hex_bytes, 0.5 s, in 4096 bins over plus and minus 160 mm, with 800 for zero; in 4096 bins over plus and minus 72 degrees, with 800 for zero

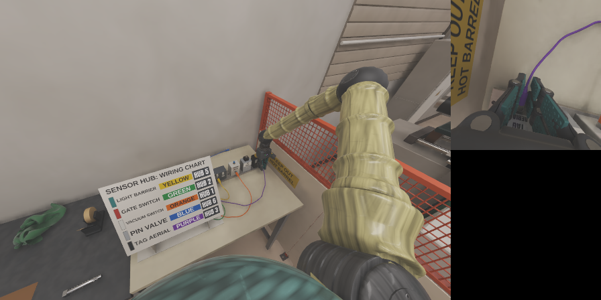R 248 753 708, 4 100 -9, -91 0 -41, 13. Base. Camera 1676, 0 65 76, 100 0 0

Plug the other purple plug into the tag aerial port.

7FE7F48038057FB805C8B800800800
